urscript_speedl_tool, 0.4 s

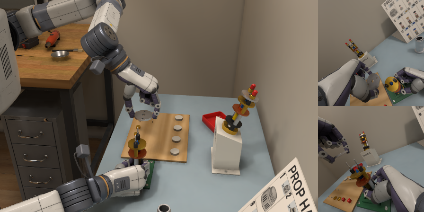R -57 611 744, 15 36 92, 99 -12 -12, 7, tips 22 31 124, 17 63 125, 6 43 72, -10 40 64, -21 39 58. L -38 474 786, 2 100 0, -99 2 12, 29, tips 15 -16 124, 15 -76 126, 6 -45 63, -10 -42 56, -22 -41 51. Base. Camera 1475, 0 50 87, 100 -1 0

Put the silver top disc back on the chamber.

speedl(in_tool([0.000, 0.000, 0.000, 0.00, 0.00, 0.00]), a=5) # right
rq_move(233) # right
set_thumb([0.000, 0.000, 0.000]) # right
set_index([0.000, 0.000, 0.000]) # right
set_middle([0.000, 0.000, 0.000]) # right
set_ring([0.000, 0.000, 0.000]) # right
set_little([0.000, 0.000, 0.000]) # right
speedl(in_tool([0.073, 0.030, 0.032, 0.00, 0.00, 0.00]), a=5) # left
rq_move(219) # left
set_thumb([0.000, 0.000, 0.000]) # left
set_index([0.000, 0.000, 0.000]) # left
set_middle([0.000, 0.000, 0.000]) # left
set_ring([0.000, 0.000, 0.000]) # left
set_little([0.000, 0.000, 0.000]) # left
set_base([0.000, 0.000, 0.000])
